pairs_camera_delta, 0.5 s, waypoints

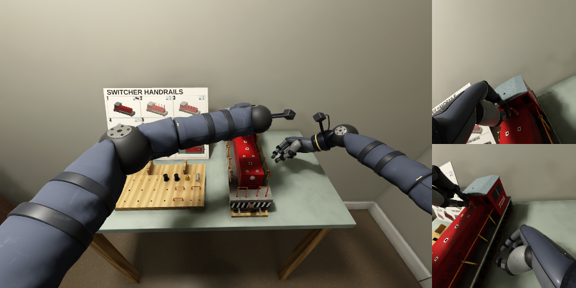R 228 51 684, -74 65 15, -17 -39 90, 4, tips 15 32 125, 16 60 125, 6 43 74, -10 40 66, -21 39 59. L 104 -74 685, -1 43 90, 15 89 -43, 0, tips 15 -40 125, 16 -53 126, 6 -44 67, -10 -41 59, -21 -41 54. Base. Camera 1373, 0 -76 -65

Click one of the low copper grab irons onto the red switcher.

R: position x=+0 y=+0 z=+0 thumb thumb_x=+0 thumb_y=+0 thumb_z=-1 index index_x=+0 index_y=+0 index_z=+0 middle middle_x=+0 middle_y=+0 middle_z=-1 ring ring_x=+0 ring_y=+0 ring_z=+0 little little_x=+0 little_y=+0 little_z=+0 | L: position x=-1 y=+3 z=+3 thumb thumb_x=+2 thumb_y=-8 thumb_z=-2 index index_x=+1 index_y=+8 index_z=-2 middle middle_x=+0 middle_y=+0 middle_z=+0 ring ring_x=+0 ring_y=+0 ring_z=+0 little little_x=+0 little_y=+0 little_z=+0 | base forward=+0 left=+0 turn_left=+0.0
